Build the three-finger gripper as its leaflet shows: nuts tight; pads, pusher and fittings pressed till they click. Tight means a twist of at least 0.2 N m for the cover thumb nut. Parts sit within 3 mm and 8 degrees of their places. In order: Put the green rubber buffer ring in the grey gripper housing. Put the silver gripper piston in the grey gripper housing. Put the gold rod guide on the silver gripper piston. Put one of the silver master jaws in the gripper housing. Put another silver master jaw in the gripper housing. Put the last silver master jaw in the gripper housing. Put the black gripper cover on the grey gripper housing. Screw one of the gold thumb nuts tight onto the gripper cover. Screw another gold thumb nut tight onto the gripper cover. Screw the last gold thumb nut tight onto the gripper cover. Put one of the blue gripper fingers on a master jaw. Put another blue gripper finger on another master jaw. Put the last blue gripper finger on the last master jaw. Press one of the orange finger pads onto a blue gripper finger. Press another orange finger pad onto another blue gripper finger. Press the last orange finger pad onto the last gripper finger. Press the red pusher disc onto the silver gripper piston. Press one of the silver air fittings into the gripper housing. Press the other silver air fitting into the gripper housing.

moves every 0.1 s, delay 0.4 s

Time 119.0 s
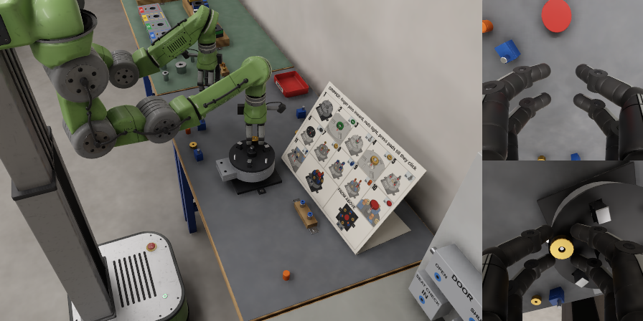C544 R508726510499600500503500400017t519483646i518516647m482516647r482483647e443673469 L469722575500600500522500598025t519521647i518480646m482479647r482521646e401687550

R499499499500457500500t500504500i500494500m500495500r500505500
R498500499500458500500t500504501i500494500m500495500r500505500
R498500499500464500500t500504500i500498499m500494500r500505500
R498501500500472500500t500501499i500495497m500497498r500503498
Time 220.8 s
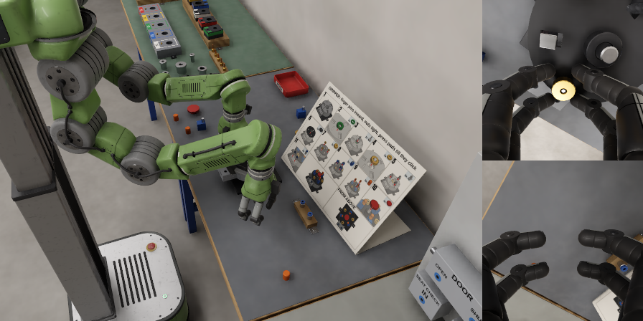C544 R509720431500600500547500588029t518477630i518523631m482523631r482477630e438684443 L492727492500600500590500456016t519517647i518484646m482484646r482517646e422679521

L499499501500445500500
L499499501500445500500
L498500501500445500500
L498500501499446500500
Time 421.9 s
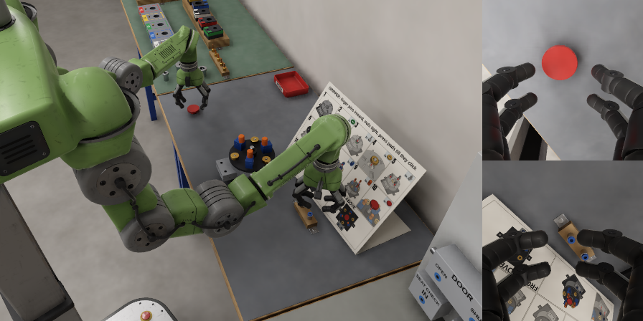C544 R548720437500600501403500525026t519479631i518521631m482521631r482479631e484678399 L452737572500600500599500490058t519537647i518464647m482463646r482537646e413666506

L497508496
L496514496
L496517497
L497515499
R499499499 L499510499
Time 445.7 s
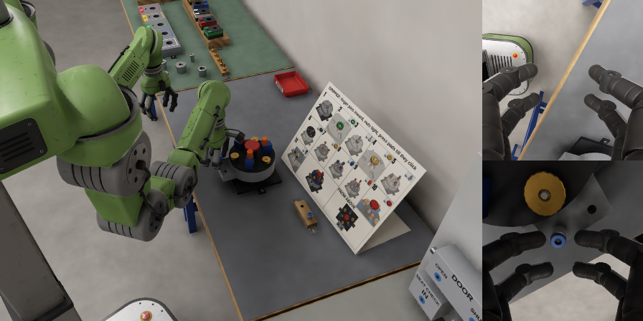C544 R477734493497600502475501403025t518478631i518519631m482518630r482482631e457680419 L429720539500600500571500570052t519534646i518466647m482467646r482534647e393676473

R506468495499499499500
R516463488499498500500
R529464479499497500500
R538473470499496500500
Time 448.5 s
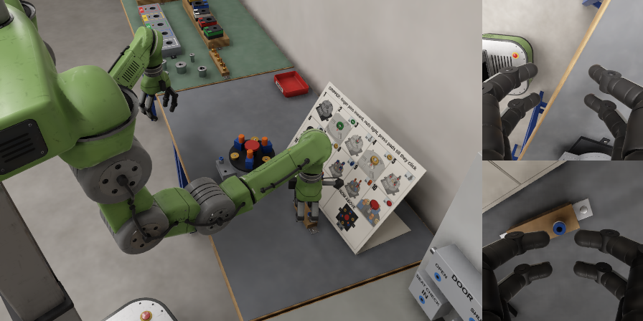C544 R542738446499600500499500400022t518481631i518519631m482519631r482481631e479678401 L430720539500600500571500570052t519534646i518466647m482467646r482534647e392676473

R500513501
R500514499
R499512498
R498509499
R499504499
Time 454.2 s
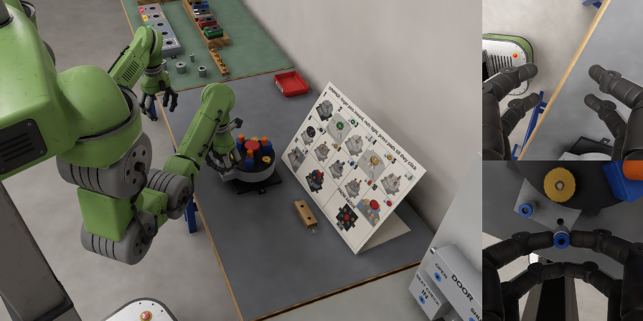C544 R482727480500600500577500436010t518487630i518512630m482506630r482494630e456676408 L429720539500600500571500570052t519534646i518466647m482467646r482534647e393676474

R498511499
R499510499
R499509499
R499508499
R499505499
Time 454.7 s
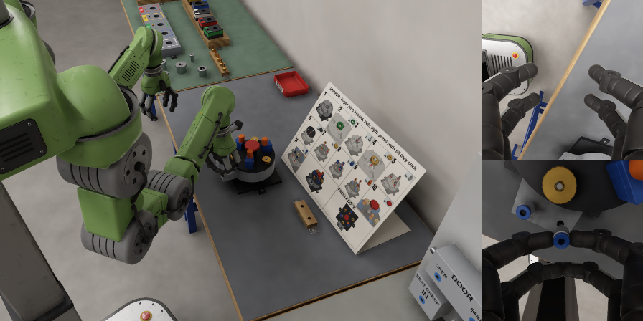C544 R482729480500600500577500436010t518487630i518512630m482506630r482494630e456677408 L429720539500600500571500570052t519534646i518466647m482467646r482534647e393676474

hold
hold
hold
R500502499t500509496i500488494m500488493r500512493
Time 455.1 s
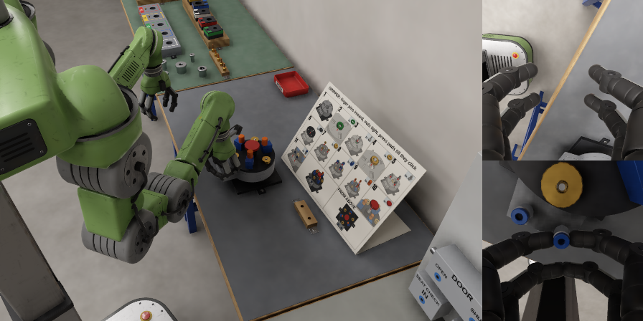C544 R482734480500600500577500436010t518487630i518513630m482506630r482494630e456678408 L429720539500600500571500570052t519534646i518466647m482467646r482534647e393676474

R500505499t500510494i500485492m500485490r500515490
R500506499t500511494
R499505499i500484491m500484490
R499504499
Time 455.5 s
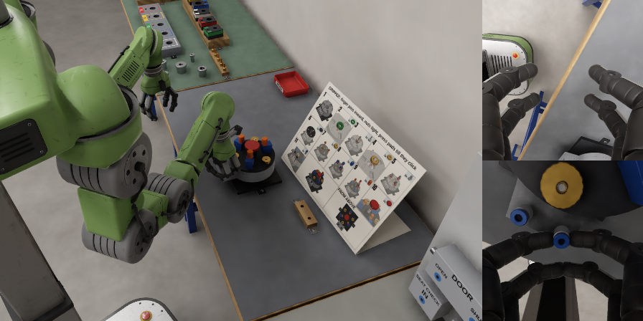C544 R482734480500600500577500436010t518487630i518513630m482506630r482494630e456679407 L429720539500600500571500570052t519534646i518466647m482467646r482534647e393676474

hold
R500502499
R500500499
R500497499
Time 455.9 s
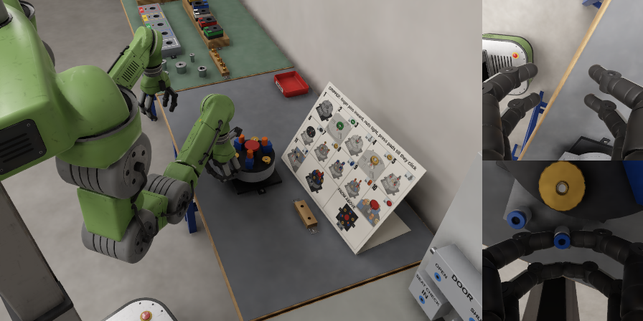C544 R482736480500600500577500436009t518488630i518513630m482506630r482494630e456679407 L429720539500600500571500570052t519534646i518466647m482467646r482534647e393676474

R500496499
R500495498
R500495498
hold
hold
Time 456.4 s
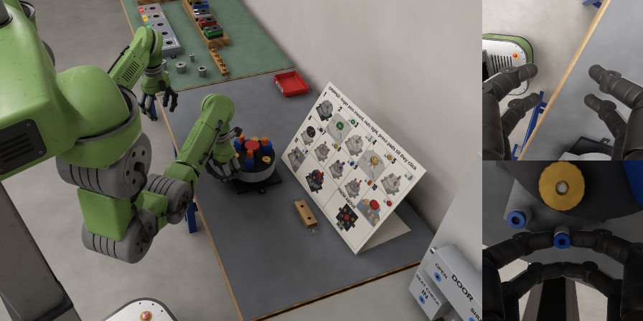C544 R482736480500600500577500436009t518488630i518513630m482505630r482494630e456679407 L429720539500600500571500570052t519534646i518466647m482467646r482534647e393676474

Rt500506496i500491495m500492495r500508495
Rt500500499i500499500m500499500r500501500
Rt500499500i500501500m500501500r500499500
Rt500498499i500502499m500502500r500498500
Rt500498500i500502499m500502500r500498500
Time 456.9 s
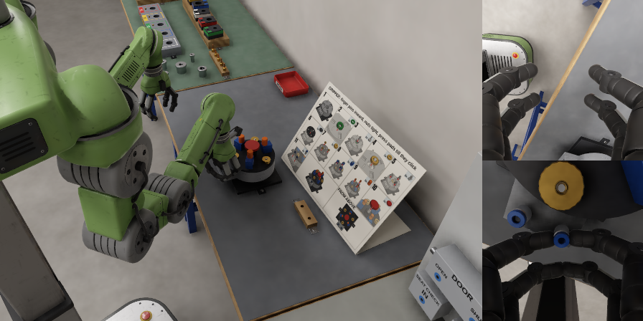C544 R482735480500600499577500436009t518487631i518512631m482505630r482494630e456679407 L429720539500600500571500570052t519534646i518466647m482467646r482534647e392676473

Rt500497499i500502499m500503499r500497499
Rt500493500i500507500m500512500r500489500
Rt500496500i500505500
Ri500503499
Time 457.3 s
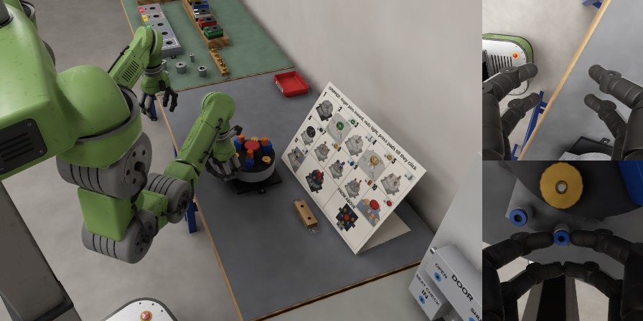C544 R482734480500600500577500436013t518485631i518514632m482507631r482492631e456679407 L429720539500600500571500570052t519534646i518466647m482467646r482534647e392676473

Rt501501500
hold
hold
R500496499
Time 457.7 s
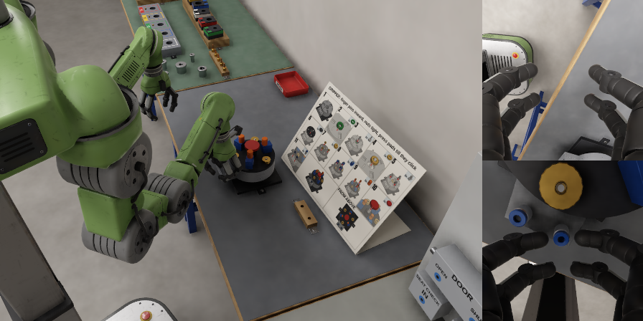C544 R482735480500600500577500436024t518480631i518520631m482517631r482483631e456679407 L429720539500600500571500570052t519534646i518466647m482467646r482534647e393676474

R500491499
R499484497500501500500
R498476494500503500500
R496469490500506500500
R494464484500509500500
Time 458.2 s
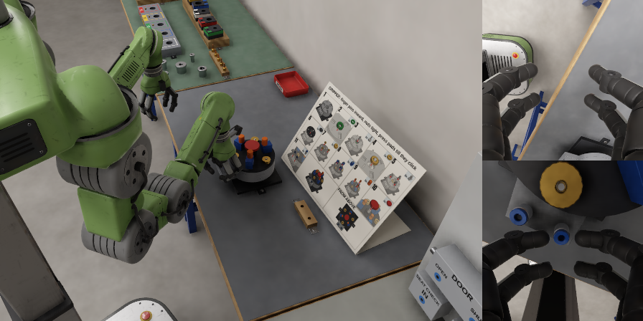C544 R482734480500600500577500436023t519481631i518519630m482519631r482481631e456679407 L429720539500600500571500570052t519534646i518466647m482467646r482534647e393676474

R493465482499511500500
R493469483499510500500
R494476486499508501500
R496482490499506501500
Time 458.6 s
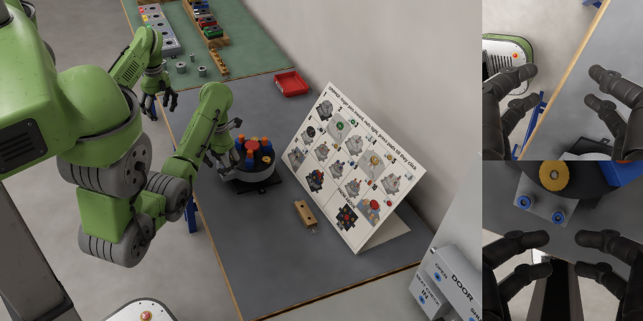C544 R481723477500600500573500431023t519481631i518519630m482519631r482481631e455676406 L429720539500600500571500570052t519534646i518466647m482467646r482534647e393676474

R497489494499504500500
hold
hold
hold
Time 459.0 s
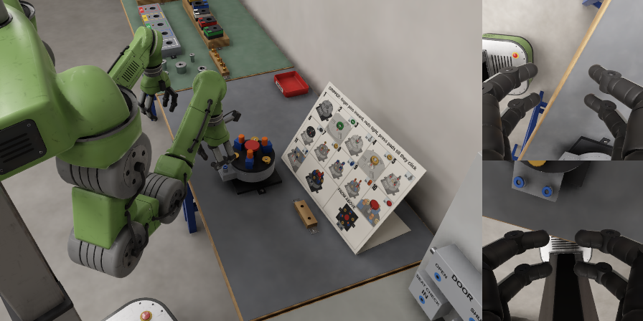C544 R479711471500600500563500423023t519481631i518519630m482519631r482481631e453671401 L429720539500600500571500570052t519534646i518466647m482467646r482534647e393676474

hold
hold
hold
hold
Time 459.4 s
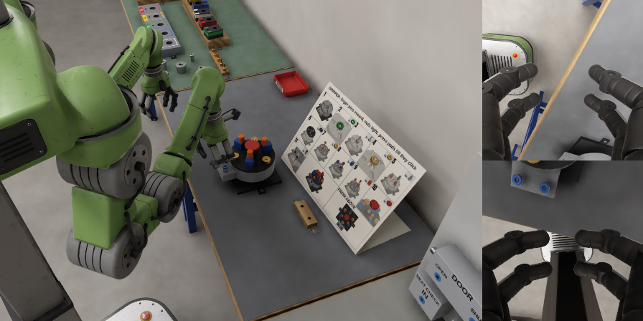C544 R478710470500600500561500421023t519481631i518519630m482519631r482481631e453669401 L429720539500600500571500570052t519534646i518466647m482467646r482534647e393676474

hold
hold
hold
hold
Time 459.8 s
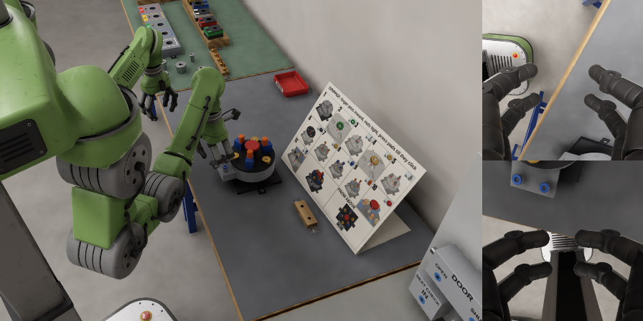C544 R478710470500600499561500421023t519481631i518519630m482519631r482481631e453669401 L429720539500600500571500570052t519534646i518466647m482467646r482534647e393676474

hold
hold
hold
hold
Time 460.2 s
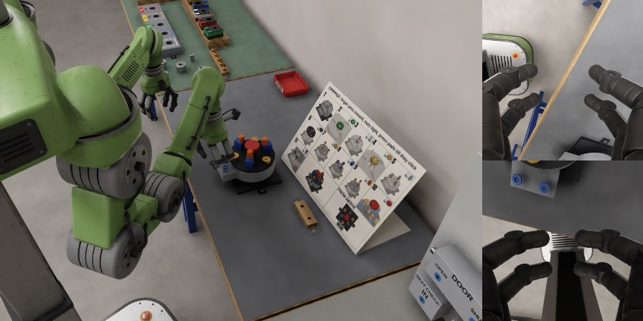C544 R478710470500600499561500421023t519481631i518519630m482519631r482481631e453669401 L429720539500600500571500570052t519534646i518466647m482467646r482534647e393676474

done
